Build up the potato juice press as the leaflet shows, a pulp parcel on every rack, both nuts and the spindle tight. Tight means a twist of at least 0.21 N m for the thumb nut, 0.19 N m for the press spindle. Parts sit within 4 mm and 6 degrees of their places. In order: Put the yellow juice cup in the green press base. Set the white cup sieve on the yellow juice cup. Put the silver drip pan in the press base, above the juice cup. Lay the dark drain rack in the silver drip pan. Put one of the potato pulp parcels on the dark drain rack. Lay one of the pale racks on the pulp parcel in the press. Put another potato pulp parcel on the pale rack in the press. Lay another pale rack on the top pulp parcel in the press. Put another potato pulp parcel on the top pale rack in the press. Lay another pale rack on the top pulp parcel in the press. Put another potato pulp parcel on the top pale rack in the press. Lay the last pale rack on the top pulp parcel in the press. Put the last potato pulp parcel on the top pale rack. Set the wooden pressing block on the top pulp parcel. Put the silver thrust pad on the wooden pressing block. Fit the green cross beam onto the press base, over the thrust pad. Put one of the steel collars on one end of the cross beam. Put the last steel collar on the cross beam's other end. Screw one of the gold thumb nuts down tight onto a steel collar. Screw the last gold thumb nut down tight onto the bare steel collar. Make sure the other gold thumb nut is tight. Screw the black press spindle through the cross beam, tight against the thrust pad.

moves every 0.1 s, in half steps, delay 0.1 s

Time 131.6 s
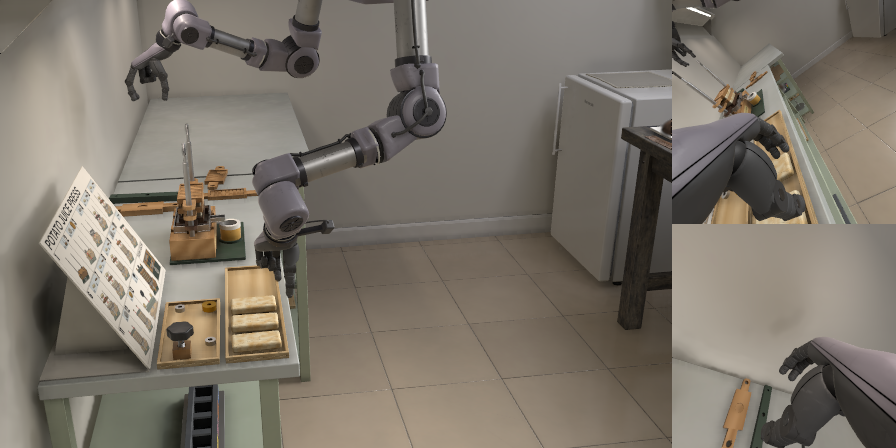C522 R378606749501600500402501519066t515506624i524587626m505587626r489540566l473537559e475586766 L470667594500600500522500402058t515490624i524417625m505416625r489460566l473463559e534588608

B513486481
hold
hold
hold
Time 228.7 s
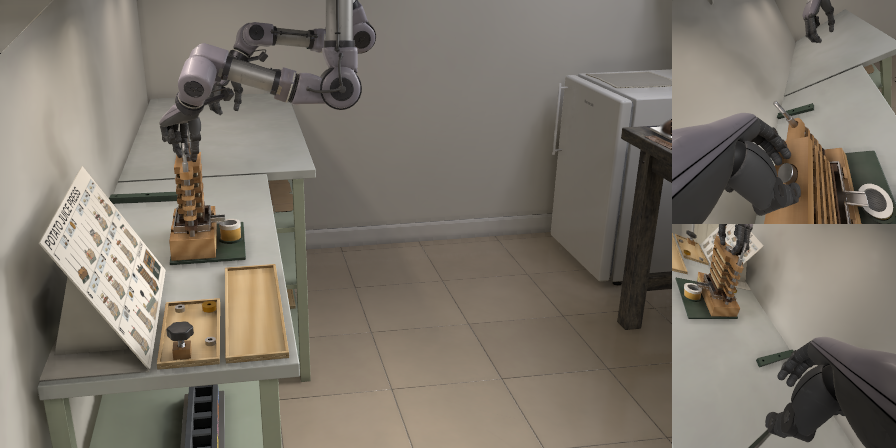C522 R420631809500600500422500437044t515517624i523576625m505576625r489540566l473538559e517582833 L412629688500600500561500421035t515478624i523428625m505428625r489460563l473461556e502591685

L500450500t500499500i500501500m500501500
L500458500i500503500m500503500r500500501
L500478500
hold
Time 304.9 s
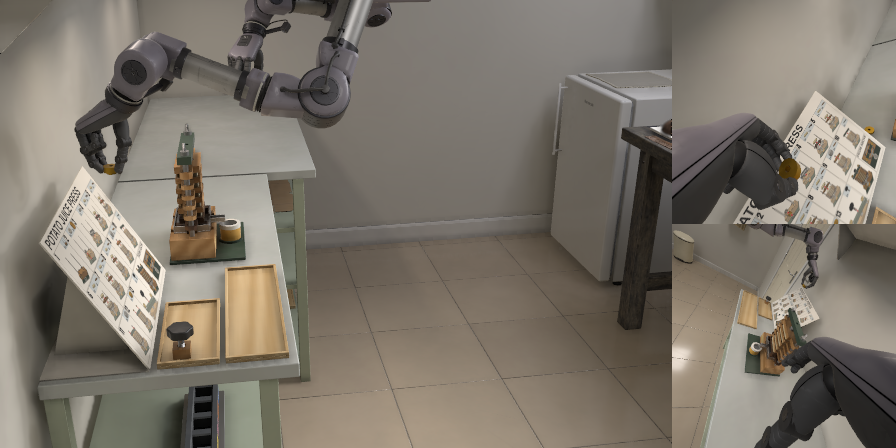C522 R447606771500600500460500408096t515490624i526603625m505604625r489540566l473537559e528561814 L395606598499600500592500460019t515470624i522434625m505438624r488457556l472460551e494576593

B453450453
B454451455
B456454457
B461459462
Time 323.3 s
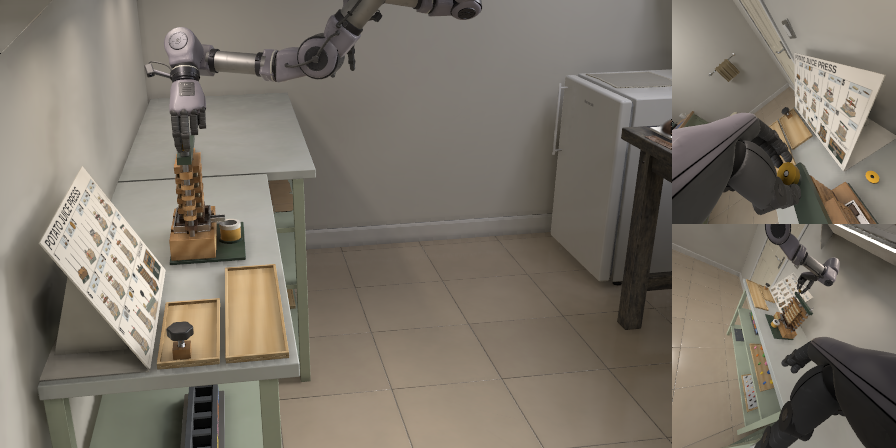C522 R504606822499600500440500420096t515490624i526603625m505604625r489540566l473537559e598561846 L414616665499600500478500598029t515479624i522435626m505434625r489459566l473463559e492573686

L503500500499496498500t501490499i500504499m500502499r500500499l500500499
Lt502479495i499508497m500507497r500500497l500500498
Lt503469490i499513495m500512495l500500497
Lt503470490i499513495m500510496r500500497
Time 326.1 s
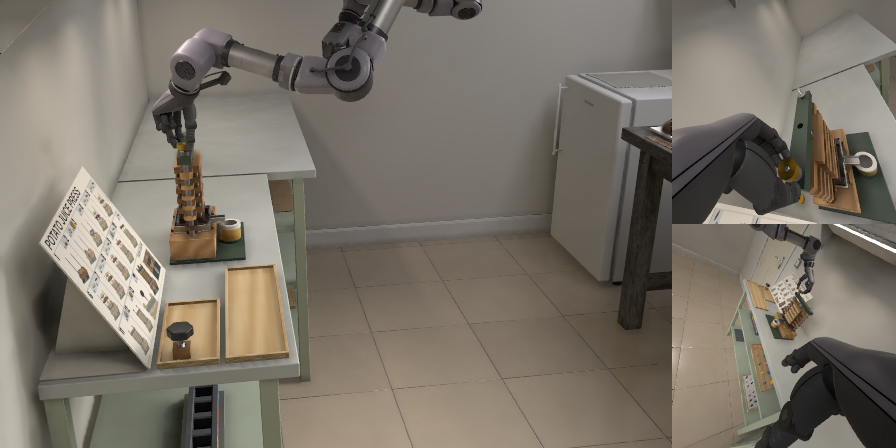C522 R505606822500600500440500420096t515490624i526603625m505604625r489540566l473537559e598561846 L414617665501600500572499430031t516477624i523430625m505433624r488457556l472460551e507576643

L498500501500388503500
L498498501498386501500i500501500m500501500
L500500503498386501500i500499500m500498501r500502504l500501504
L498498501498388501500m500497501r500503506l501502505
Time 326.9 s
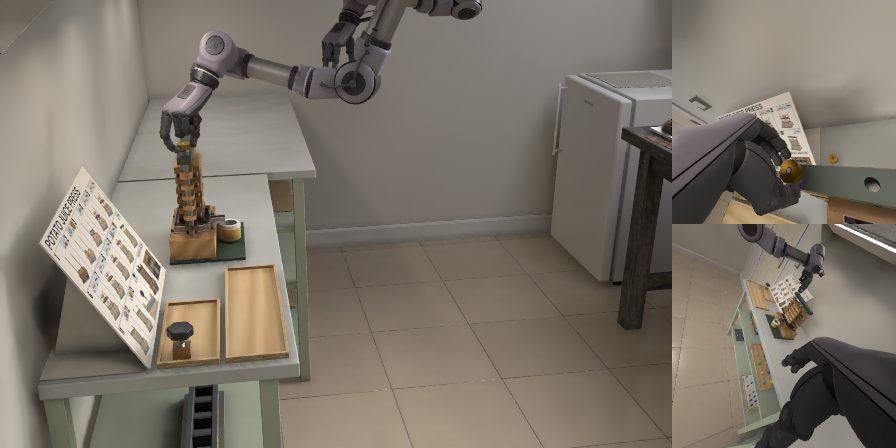C522 R505606822500600500440500420096t515490624i526603625m505604625r489540566l473537559e598561846 L414617665500600501567499574033t515478624i523429625m505430625r489460565l473463558e512585675

L500498500497386500500t500501500i500501500m500501500l500500501
L498498501497386500500i500504500m500504500
L498498501499396498500m500504500
L500496500499430498500i500504500m500504500
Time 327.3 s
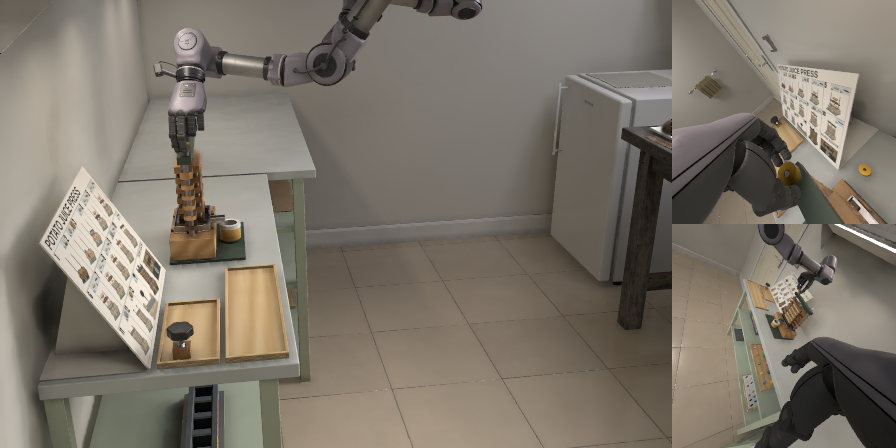C522 R505606822500600500440500420096t515490624i526603625m505604625r489540566l473537559e598561846 L414617665499600500494500600032t514479624i522432625m505432625r489460566l473462559e497577685

L502496499499480498500i500504500m500504500
L503500500499540498500i500504500
L500502500499586498500t501493499i500502499m500502499
L500502500500608500500t502481496i499507498m500507497r500500497l500500498
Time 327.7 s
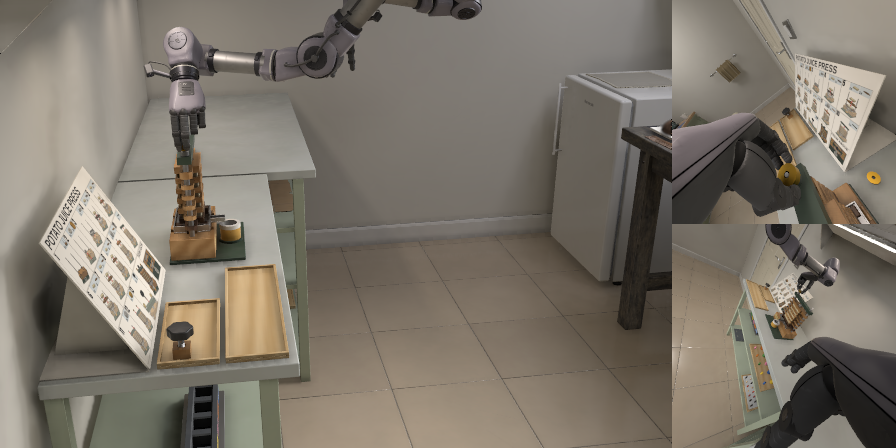C522 R504606822500600500440500420096t515490624i526603625m505604625r489540566l473537559e598561846 L414616665500600500494500600027t515479624i522436625m505437625r489460566l473462559e492573686

L500500500500612500500t502471492i499511496m500512495
L500500497498614501500t502470490i499512496m500512495r500500497l500500497
L502500496498614501500i499513496m500513495r500500497
L502500496501610502500l500500498
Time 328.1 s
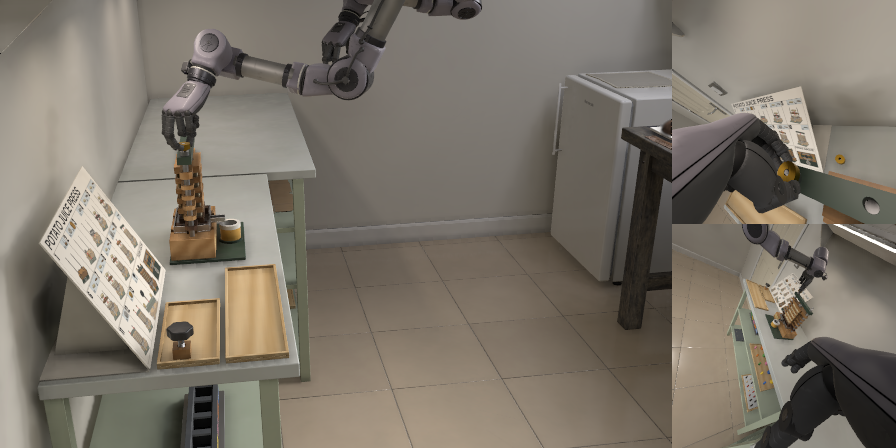C522 R505606822500600500440500420096t515490624i526603625m505604625r489540566l473537559e598561846 L414617666501600500567500574020t517474624i522438624m505439624r489460562l473462557e509584679

L501500494501614502500i499514495r500500497l500500498
L501500494500612500500t500473491i499513496m500512495r500499497l500500498
L502500496500614500500t499476492i499512496m500511495l500499498
L502500496501612502500t499479494i499511497m500509496r500499498l500499498
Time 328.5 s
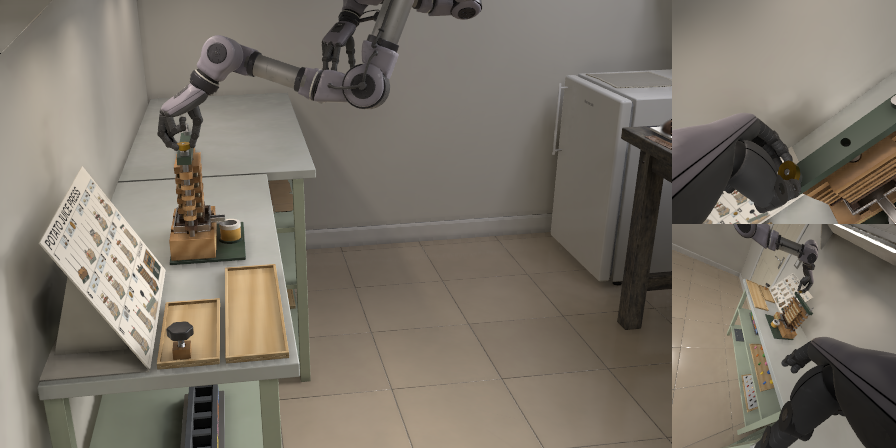C522 R505606822500600500440500420096t515490624i526603625m505604625r489540566l473537559e598561846 L414617666501600499600499503020t517474624i522437625m505439625r488459558l473462554e517586662

L502500493501612502500t498481495i499510497r500499498l500499498
L502500493502612499500t498483495i499509497m500508496l500499498
L502500493502612499500t498488497i499507498m500506498
L501500494502612499500t500496499i500503499m500503499r500500501l500500501
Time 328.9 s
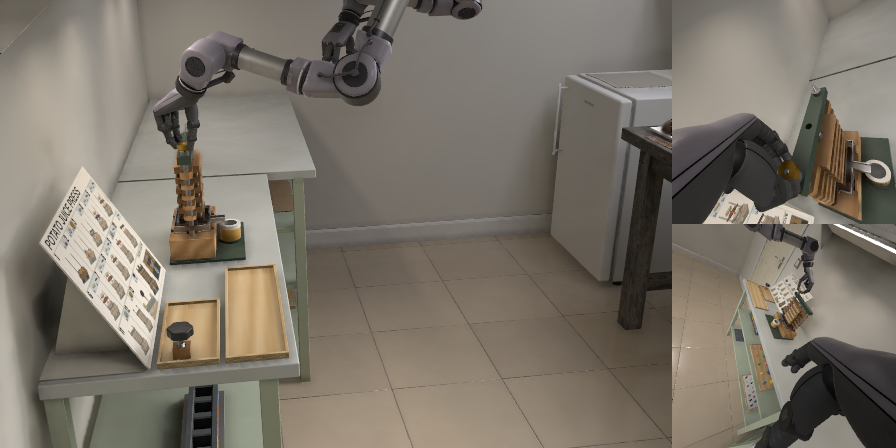C522 R505606822500600500440500420096t515490624i526603625m505604625r489540566l473537559e598561846 L414617666501600499571499430021t517473624i522436625m505437625r488458556l472461552e511578645

L501498494501604502500t501501500i500501500m500501500
L501498494503570500500i500501500m500501500
L502500496502522499500t499502500i500501500m500500499
L502502496499460498500i500501499m500500499
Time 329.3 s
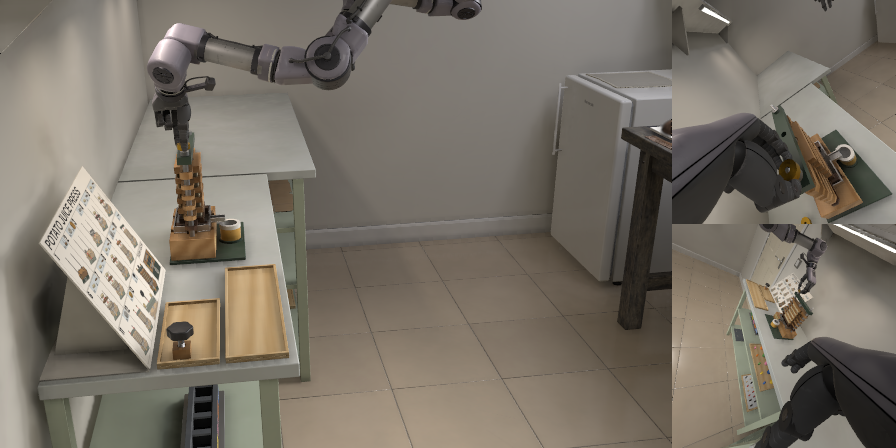C522 R504606822499600500440500420096t515490624i526603625m505604625r489540566l473537559e598561846 L414616666499600500521500402024t518474624i522433626m505435626r488458557l473461553e497570645

L502504496499414498500t500504500i500499499m500498499
L502502496500394500500t499504500i500496499m500494500r500501503l500501502
L499502498500388500500t499502501i500496500m500494500r500501505l500501504
L497500500500388500500t498500500i500497500r500501506l500501505
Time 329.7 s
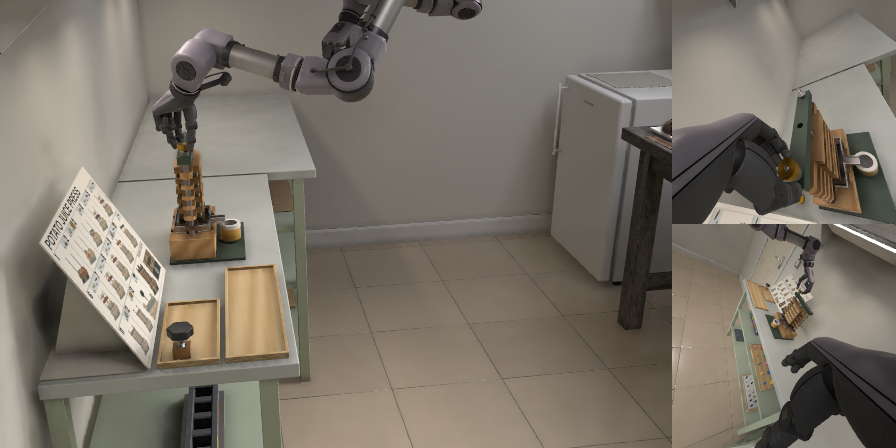C522 R505606822500600500440500420096t515490624i526603625m505604625r489540566l473537559e598561846 L415617665501600500571499430033t517478624i523429625m505430625r488459559l473462554e508576642

L498500501500386503500i500499500m500499500r500501505
L500498500500386503500i500501500m500501500l500500502
L500500500498390501500r500500502l500500501
L498498501497388500500l500500501
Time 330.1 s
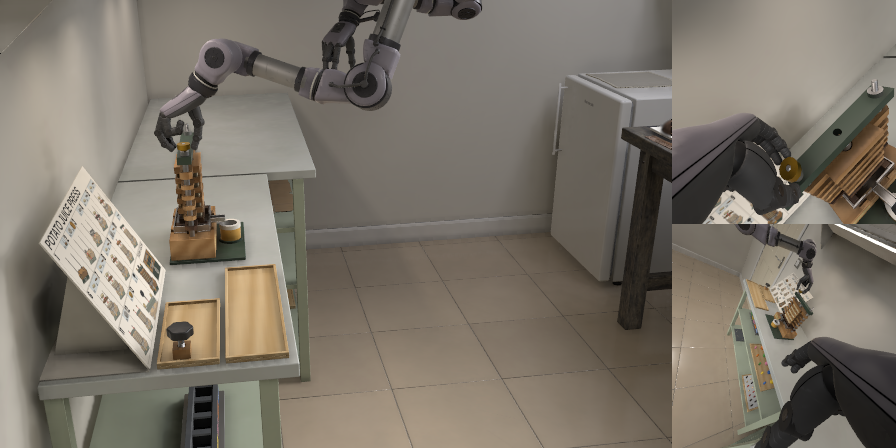C522 R505606822500600500440500420096t515490624i526603625m505604625r489540566l473537559e598561846 L415617665501600501600499503034t515477624i523429625m505429625r489460565l473462558e517585655

L500500503497386500500
L500500503497390500500
L498498501497388500500
L498498501497386500500
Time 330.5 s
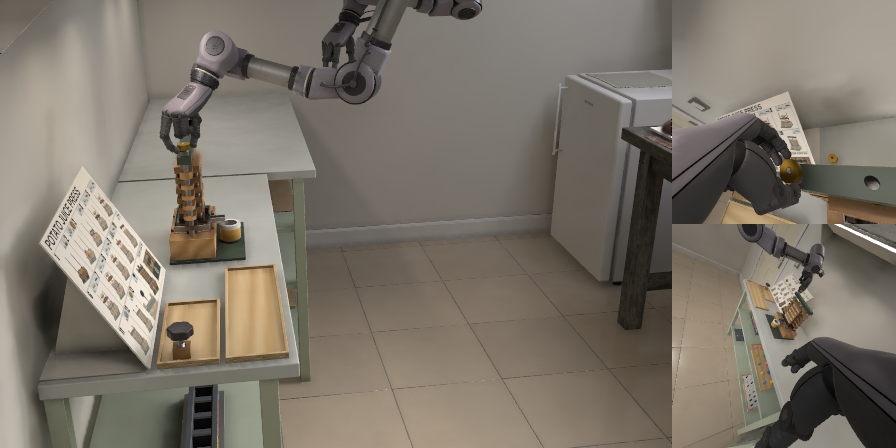C522 R505607822500600500440500420096t515490624i526603625m505604625r489540566l473537559e598561846 L415617665501600501568499574033t515478624i523429625m505429625r489460566l473462559e513585675

L498498501497386500500i500501500m500501500
L498498501497388500500t500501500i500505500m500504500
L500496500497394500500m500504500
L500496500499434498500i500505500m500504500
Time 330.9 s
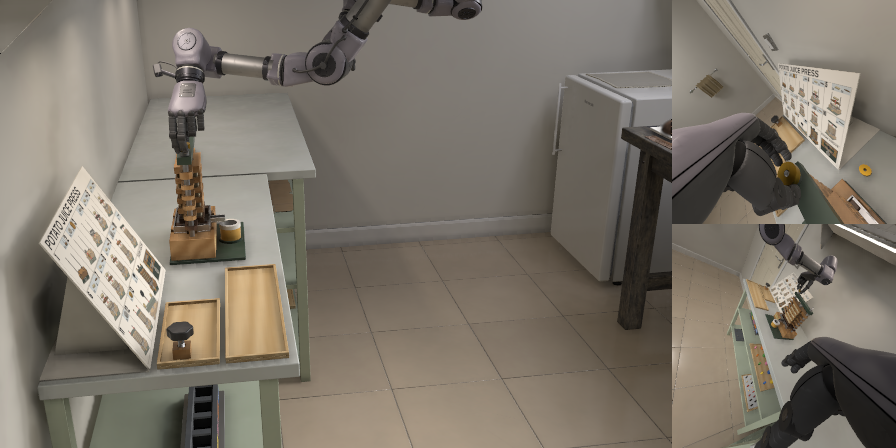C522 R505606822500600500440500420096t515490624i526603625m505604625r489540566l473537559e598561846 L414617665499600500494499600032t515479624i522432625m505432625r489460566l473462559e497576685

L502498499499472498500i500504500m500504500
Lt500499500i500501500m500499500
Lt501491499i500503499m500503499r500500499l500500499
Lt502480496i499508498m500507497r500500497l500500498
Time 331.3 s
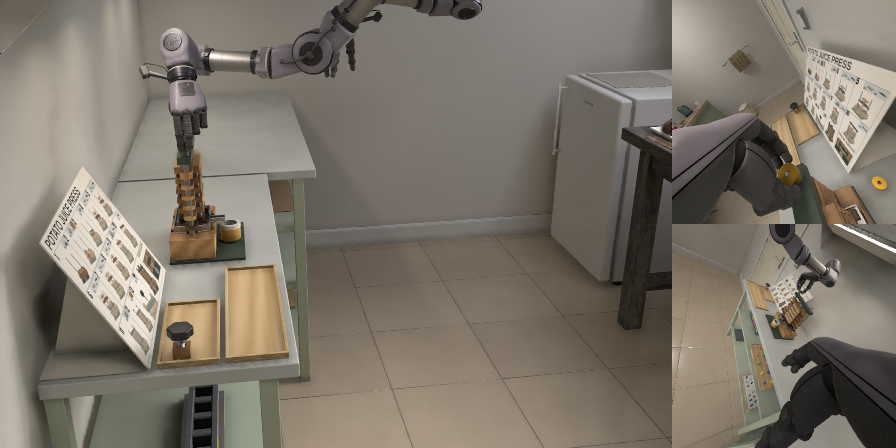C522 R505606822500600500440500420096t515490624i526603625m505604625r489540566l473537559e598561846 L415617665500600500473500596029t515479624i522436625m505434625r489460566l473462559e490570687

L500500500t503470491i499513496m500513495l500500497
L500500497499508498500t503471490i499512495r500500497
L499500498500544500500t503470489i499515494m500511496r500500497l500500498
L498500497500584500500i499515495l500500498
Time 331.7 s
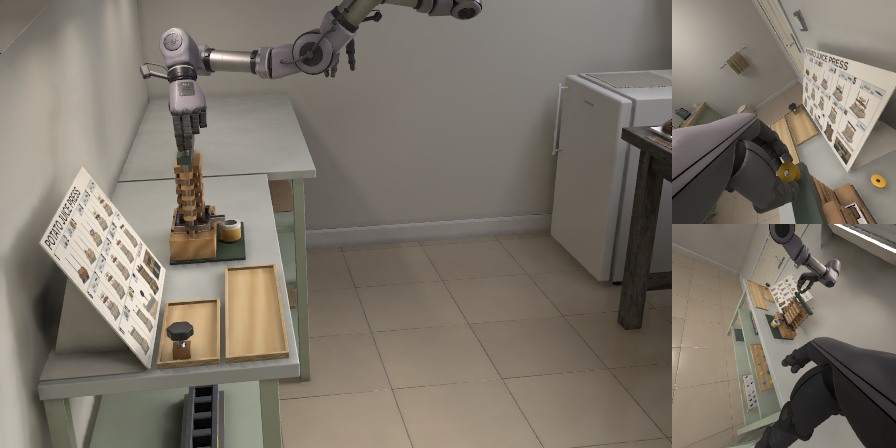C522 R505606822500600500440500420096t515490624i526603625m505604625r489540566l473537559e598561846 L414617666500600500479500598020t515474624i522438625m505439623r489460562l473462556e490571687

L500500497500608500500t504471490r500500497l500500498
L500500497500612500500t504473491i499514495m500509496l500499498
L500500497501612502500t503476493i499512496m500508497r500499497l500499498
L500500497500612503500t502480494i499510497m500506498l500499498
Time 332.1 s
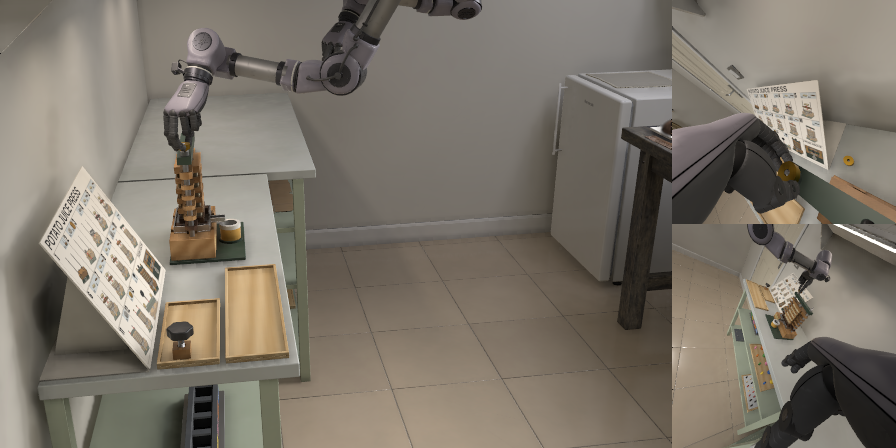C522 R505606822500600500440500420096t515490624i526603625m505604625r489540566l473537559e598561846 L414617666501600500551499586020t515474624i522438625m505440624r489460559l473462554e505582682

L502500496500612503500t501482495i499509497m500504498r500499498l500499498
L502500496500614500500t500484496i499508498m500503499r500499499
L502500496500616500500t500486497r500499499l500499499
L502500496501616502500i499510497r500499499
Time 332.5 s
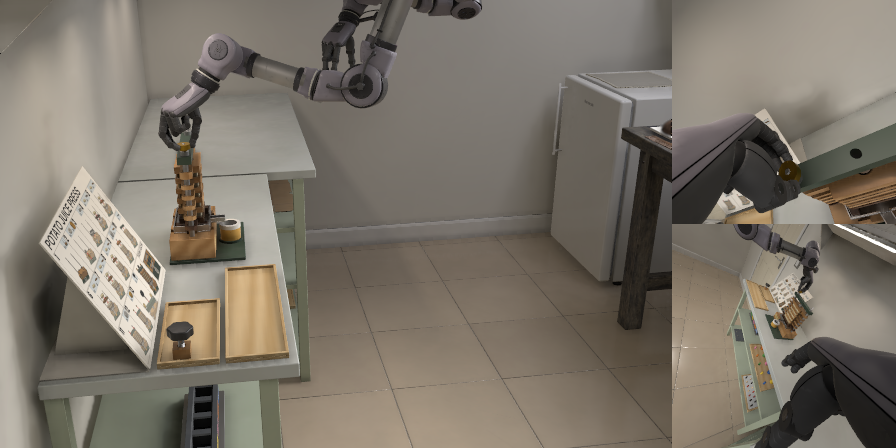C522 R505606822500600500440500420096t515490624i526603625m505604625r489540566l473537559e598561846 L414617666501600500597499524021t516474624i522437625m505439624r488458556l472461551e516586667

L502500496501614502500t499485496m500504498
L502500496500612500500t499486496
L502500496500612500500
L502500496502612499500t499489497i499509497
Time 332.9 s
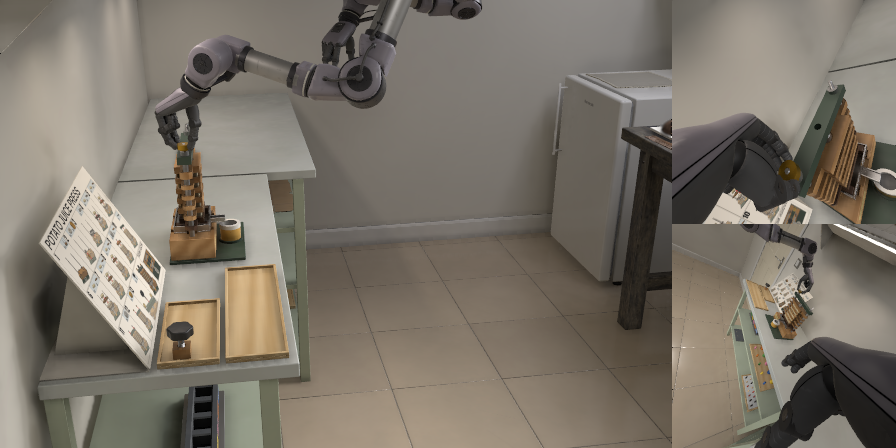C522 R505606822500600500440500420096t515490624i526603625m505604625r489540566l473537559e598561846 L414617666500600499584499446021t516473624i522436626m505438624r488457556l472460551e514581647

L502500493502612499500t500497499i500503499m500502499
L501498494502606499500t500501500i500501500m500501500
L502498496503568500500i500501500m500501500
L503500498502522499500t500502501i500501500m500500499
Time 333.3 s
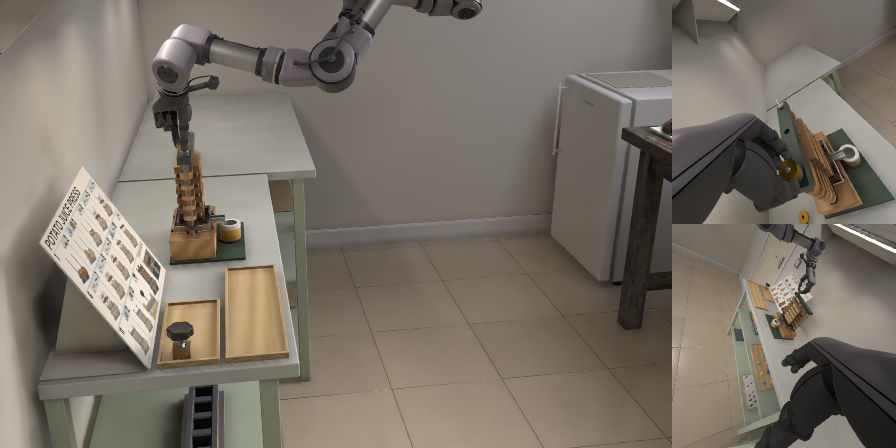C522 R504606822499600500440500420096t515490624i526603625m505604625r489540566l473537559e598561846 L414617666500600500525500403023t516473624i522433626m505437625r488457556l472460551e499571645

L505504496499462498500t500502500m500499499
L502504496499416498500t500504500i500499499m500498499
L503504498500394500500i500498499m500496500
L502500499501388502500i500498499
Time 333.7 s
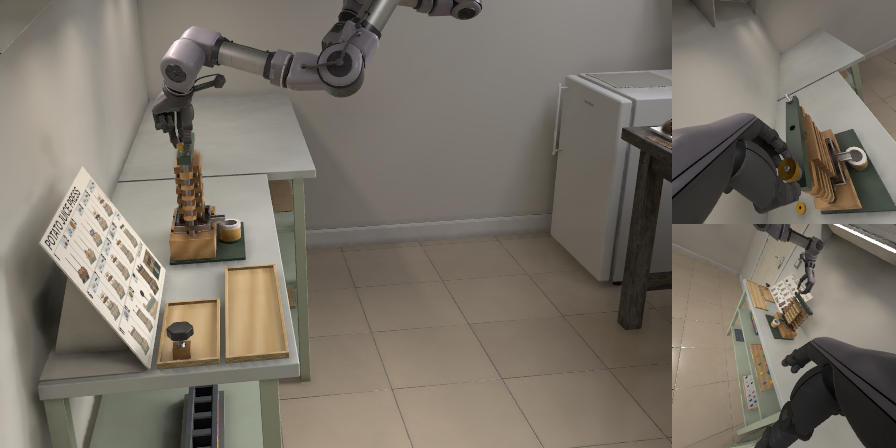C522 R505606822500600500440500420096t515490624i526603625m505604625r489540566l473537559e598561846 L414617665501600499556499417029t516477624i522431626m505434624r488457556l472460551e503573643

L500498500500388503500t501500500
L498500501498386501500
L498500501498386501500r500500501
L498500501498386501500t499500500i500499500m500498500r500502505l500501504
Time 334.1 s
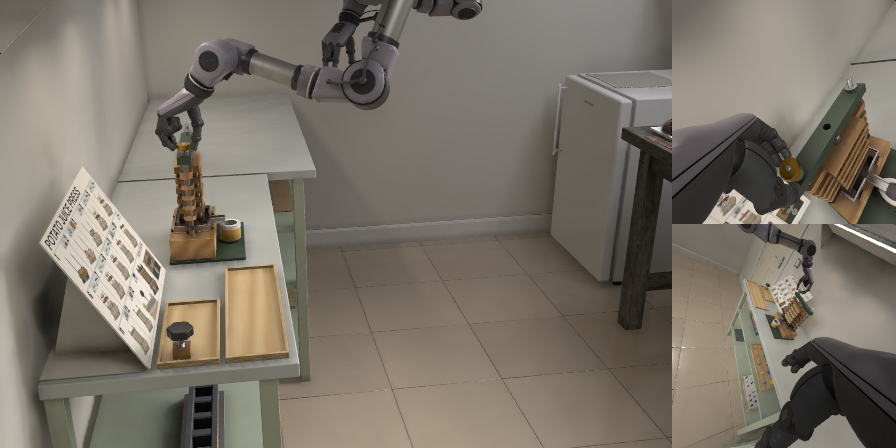C522 R505607822500600500440500420096t515490624i526603625m505604625r489540566l473537559e598561846 L414617665501600500599499483032t517477624i523430625m505432624r488457556l472460551e516583650

L498498501498390501500m500498501r500503506
L500500503498388501500r500502506l500501505
L500498503497388500500t499500500m500499501r500500505l500501504
L500498500497388500500r500500504l500501504
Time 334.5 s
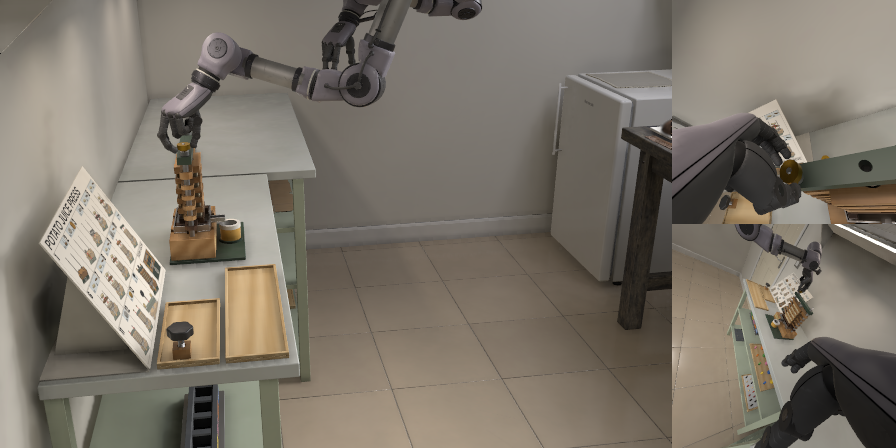C522 R505606822500600500440500420096t515490624i526603625m505604625r489540566l473537559e598561846 L414617665500600501580499559033t516478624i523429625m505430625r489460562l473461556e515586670

L498498501497390500500
L500500500497388500500i500501500m500502500
L498498501497388500500i500504500m500505500r500500501
L500496500496394498500m500505500
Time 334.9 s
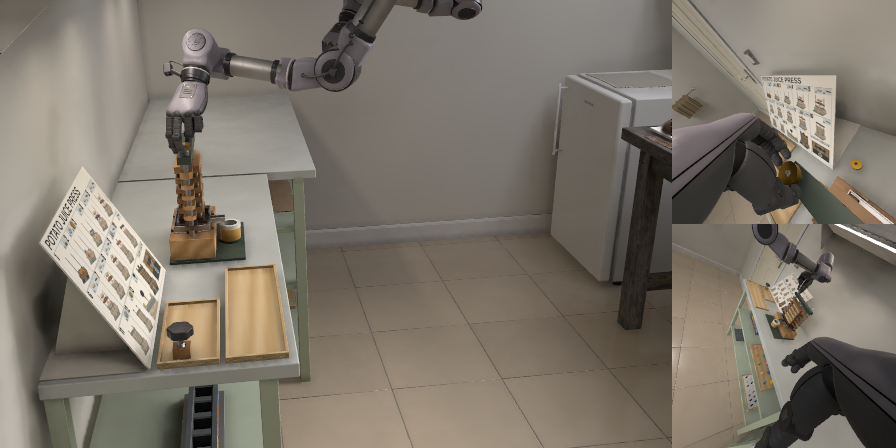C522 R505607822500600500440500420096t515490624i526603625m505604625r489540566l473537559e598561846 L415617665500600501513499599034t514479624i523429625m505431625r489460566l473462559e502580683

L500496500498434497500t501500500i500504500m500505500
L500498500499480498500i500504500m500504500
L500502500500538500500i500504500
L500502500502584499500t501492499m500503499r500500499
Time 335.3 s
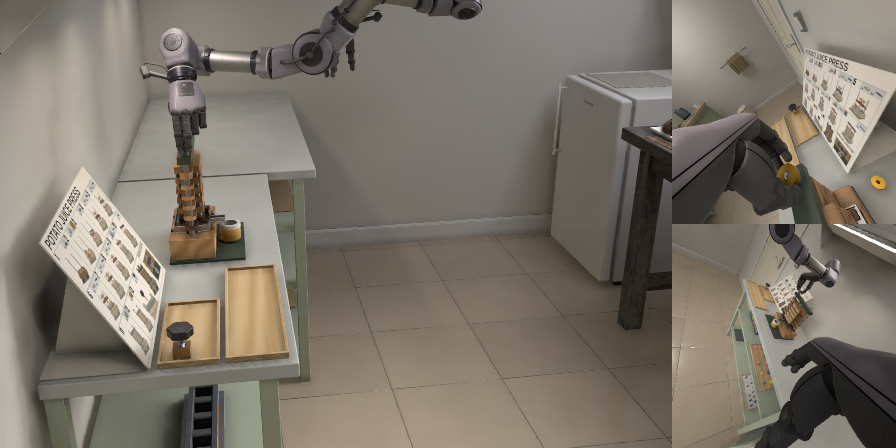C522 R505606822500600500440500420096t515490624i526603625m505604625r489540566l473537559e598561846 L414617665500600500478500598028t515479624i522435625m505437625r489460566l473462559e490571687

L503502500500608500500t501480496i499507498m500508497r500500497l500500498
L502500499500614500500t502470491i499512496m500513494
L500500497498614501500t502470489i499512495m500513493r500500497l500500497
L502500496498612501500t501470489i499514495m500515493r500500497
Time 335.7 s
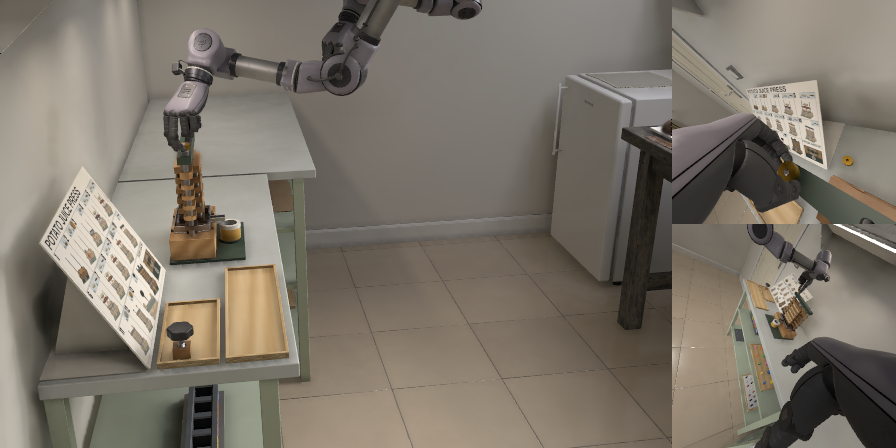C522 R505606822500600500440500420096t515490624i526603625m505604625r489540566l473537559e598561846 L414617666501600500551499586020t517474624i522438625m505439625r489460563l473462557e505582682

L502498496501612502500t501472490i499512496m500514494r500500497l500500498
L501498494500612500500t500474491r500500497l500500498
L501498494500612500500t499476493i499511497m500513495r500499497l500500498
L501498494501612502500t498480494i499510497m500510496r500499497l500499498
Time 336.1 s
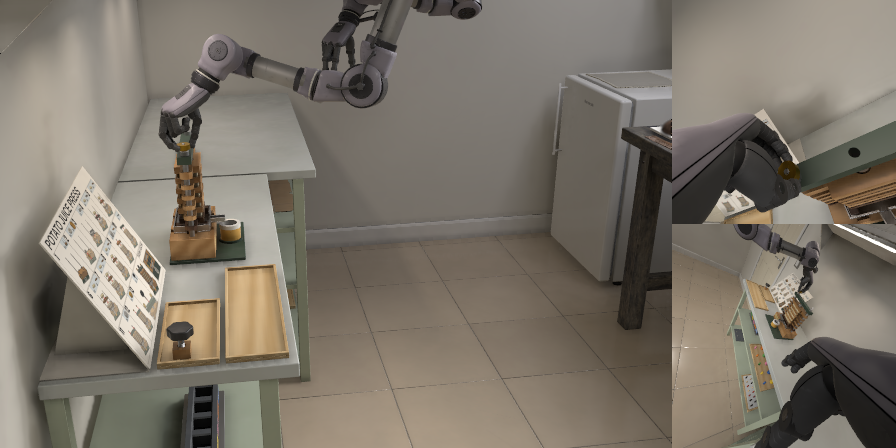C522 R505606822500600500440500420096t515490624i526603625m505604625r489540566l473537559e598561846 L414617666501600500597499523020t518473624i522437625m505439625r489460560l473462555e516586667

L502498493501612502500t498483495i499508497m500509496l500499498
L502500493501612502500t497486496i500507498m500508497r500499498l500499498
L501498494500612500500t497488497i500507498m500508497l500499498
L501498494502614499500t497491498i500506498m500507497
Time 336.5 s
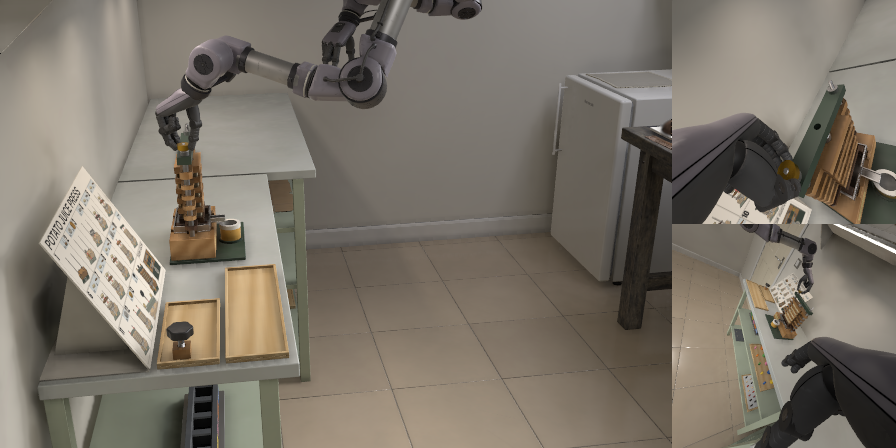C522 R505606822500600500440500420096t515490624i526603625m505604625r489540566l473537559e598561846 L414617666500600499584499446021t517473624i522436625m505438625r488458557l472461552e514581648

L501498494502612499500t500497499i500502499m500503499r500500501l500500501
L501498492502606499500t501500500i500499500m500501500r500501501
L501498494503570500500t501501500m500500499
L500498497502520499500i500501500m500500499
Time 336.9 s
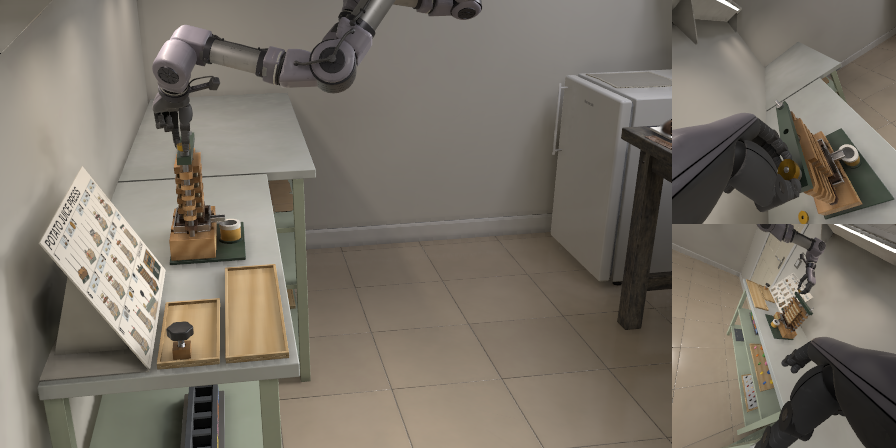C522 R504606822499600500440500420096t515490624i526603625m505604625r489540566l473537559e598561846 L414617666500600499525500403024t518474624i522433626m505436626r488459557l472461552e499571645

L503502498499462498500t500502500i500501500
L500502497499416498500t500504500i500499499m500498500
L502502496500392500500t499504500i500497499m500494500r500500503l500501502
L500500497501386502500t498502500i500497499m500493499r500501505l500501504
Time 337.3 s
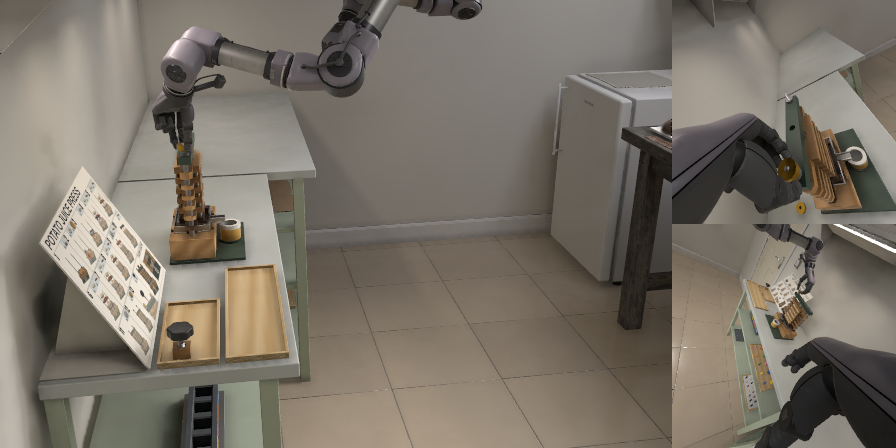C522 R505606822500600500440500420096t515490624i526603625m505604625r489540566l473537559e598561846 L414617666501600499556499417029t518476624i522431625m505433626r488459557l472461553e503573643

L500500500501386502500i500498500r500501506l500501505
L498500501501386502500t498500500m500499500r500500505l500501504
L498500501498390501500i500500501
L498498501498388501500i500501500r500500502
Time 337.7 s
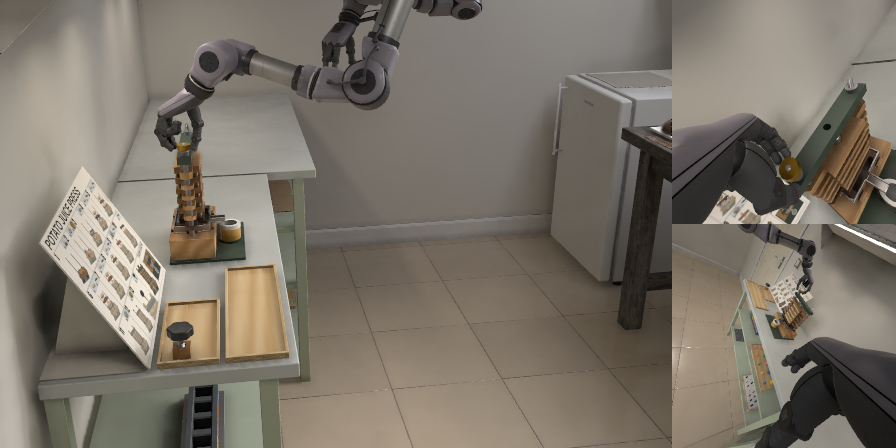C522 R505607822500600500440500420096t515490624i526603625m505604625r489540566l473537559e598561846 L414617665501600501599499483035t516478624i523428625m505428625r489460564l473462558e516583650

L500498503498388501500m500501500l500500501
L498500501497388500500
L498500501497388500500
L498498501497388500500
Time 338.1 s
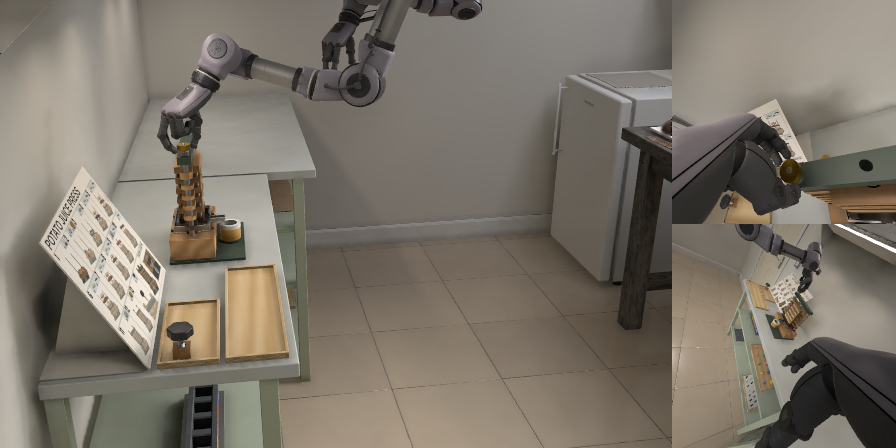C522 R505606822500600500440500420096t515490624i526603625m505604625r489540566l473537559e598561846 L414617665501600501581499559034t515478624i523429625m505429625r489460566l473462559e515586671

L500498500497386500500
L498498501497386500500t500499500i500501500m500501500
L500498503497390500500t500501500i500504500m500505500
L498496501497394500500
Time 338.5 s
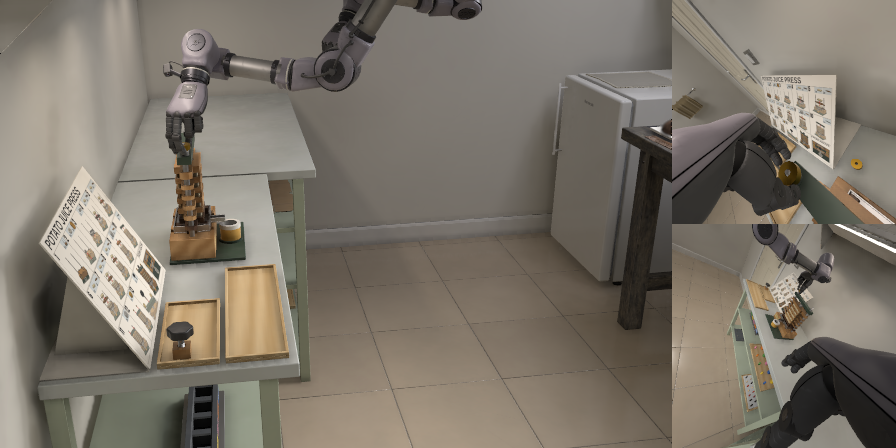C522 R505607822500600500440500420096t515490624i526603625m505604625r489540566l473537559e598561846 L415618665500600501514499599034t514479624i523430625m505430625r489460566l473462559e502580683

L500496500497430500500i500504500m500505500
L502498499499472498500i500504500m500505500
Lt500499500i500499500m500499500
Lt501491499i500503499m500503499r500500499l500500499
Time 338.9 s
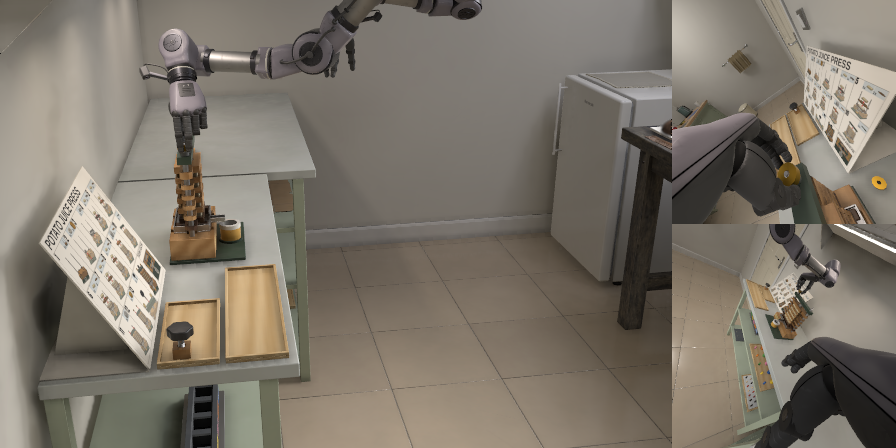C522 R505607822500600500440500420096t515490624i526603625m505604625r489540566l473537559e598561846 L415617665500600500473500596028t515479624i522435625m505436625r489460566l473462559e490570687

Lt502480496i499508498m500508497r500500497l500500498
Lt503470491i499513496m500513495l500500497
Lt503471490i499512496m500511495r500500497
L500498497500508500500t503470489i499514495m500512495r500500497l500500498
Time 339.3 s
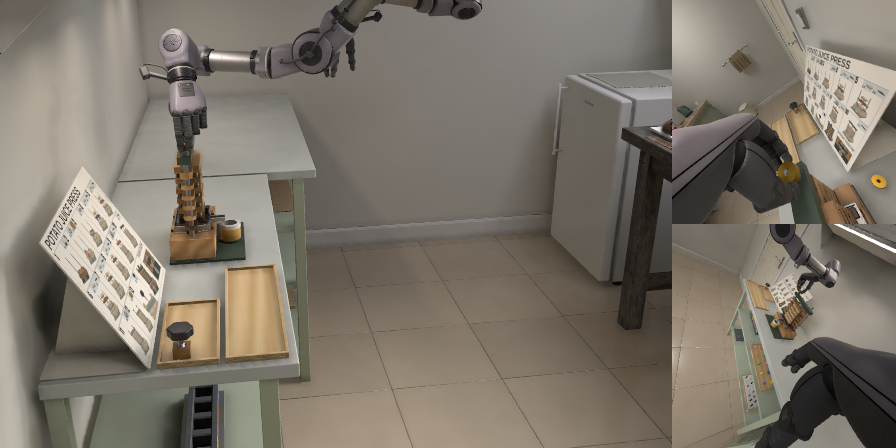C522 R505606822500600500440500420096t515490624i526603625m505604625r489540566l473537559e598561846 L415617666500600500474500596021t515474624i522438624m505439624r489460563l473462557e489570687

L499500496500544500500l500500498
L498500497500584500500t503471490i499514496r500500497l500500498
L499500496500606500500t504473491i499512496m500510496l500500498
L500500497498614501500t503476493i499510497m500508497r500499497l500499498
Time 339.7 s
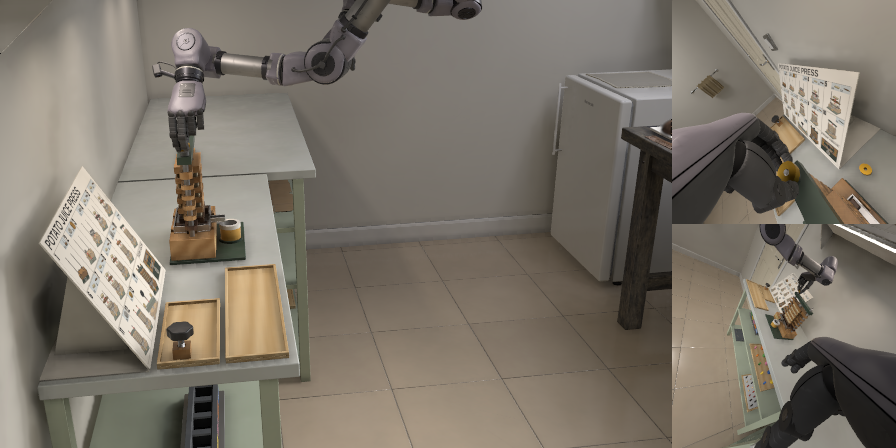C522 R505606822500600500440500420096t515490624i526603625m505604625r489540566l473537559e598561846 L414617666501600501512499599020t514474624i522438625m505440624r489460559l473462554e496576686

L500500497500614503500t503479494i499508497m500506497l500499498
L500500497501612502500t502482495i499507498m500505498l500499498
L500500497500612500500t501485496i499507498m500504498r500499499
L500500497498614501500t500486496l500499499
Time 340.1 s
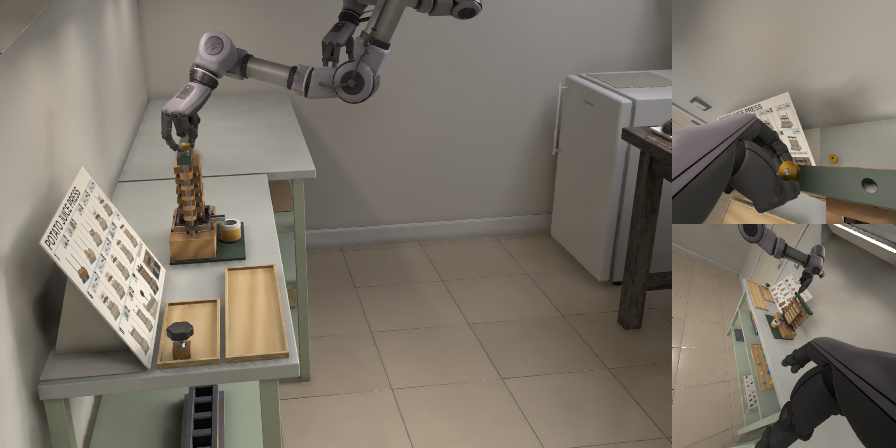C522 R505606822500600500440500420096t515490624i526603625m505604625r489540566l473537559e598561846 L414617666501600500580499560021t516474624i522437625m505440624r488459557l473461552e512585676

L500500497501614502500t499485496r500498499l500499499
L502500496501612502500t499482495i499510497m500506498l500499499
L502498496501614502500t500479494i499511496m500508497
L502498496500614500500t500478493i499512496
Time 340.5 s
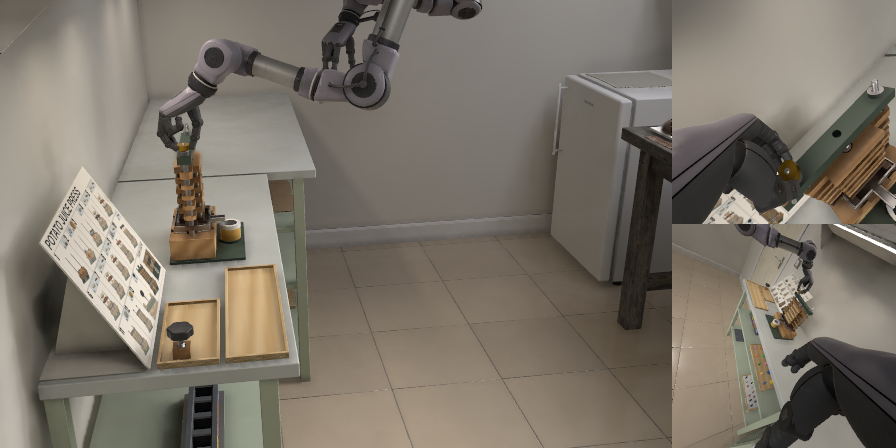C522 R505606822500600500440500420096t515490624i526603625m505604625r489540566l473537559e598561846 L414617666500600499599500483020t516473624i522436625m505439624r488457556l472460551e517585657

L502500496502610499500t500480494i499513496m500509496
L502500496502612499500t500485496i499510497m500507497
L502498496502612499500t500495499i500503499m500502499
L502498496503608500500t500501500i500499500m500501500
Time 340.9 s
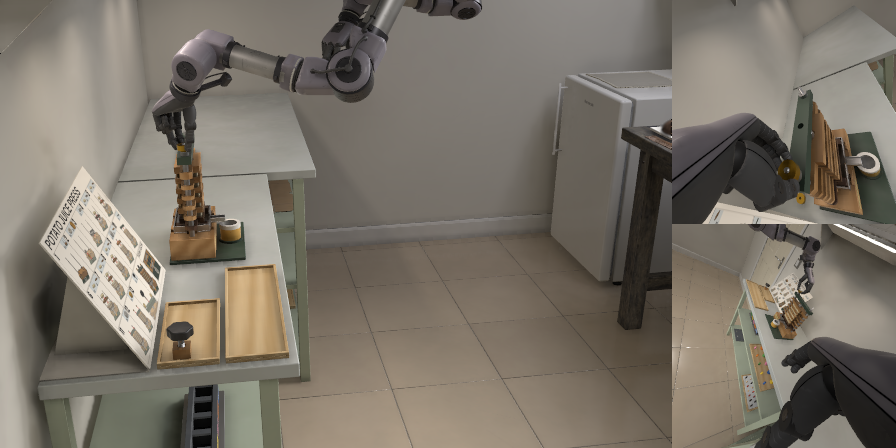C522 R505606822500600500440500420096t515490624i526603625m505604625r489540566l473537559e598561846 L414617666500600499557499418021t516472624i522435625m505438625r488457556l472460550e508576643

L502498496503568500500m500500499
L502498496502522499500t500502500m500500499
L503502498499460498500i500501500
L502502496499414498500t500504500i500499500m500499500
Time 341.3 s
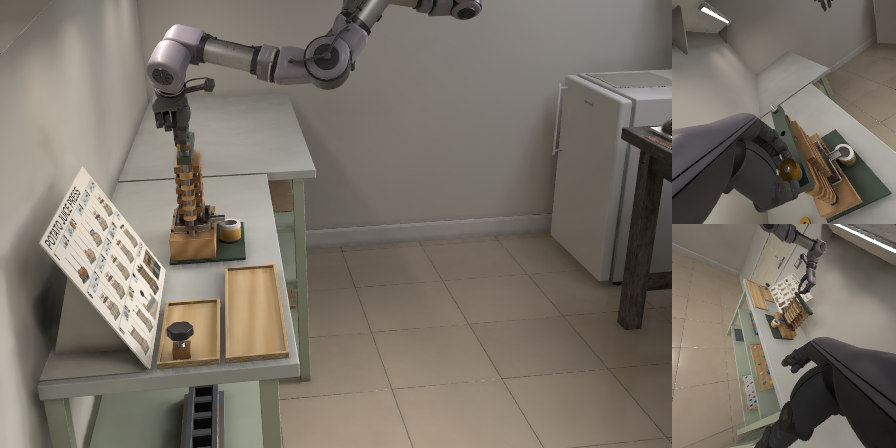C522 R504606822500600500440500420096t515490624i526603625m505604625r489540566l473537559e598561846 L414617666500600500524500403025t516474624i522432626m505435625r488457556l472460550e496570646

L503504498500392500500i500498499m500497500
L502502499500388500500t500502500i500498499
L500500500501386502500
L498498501500386503500
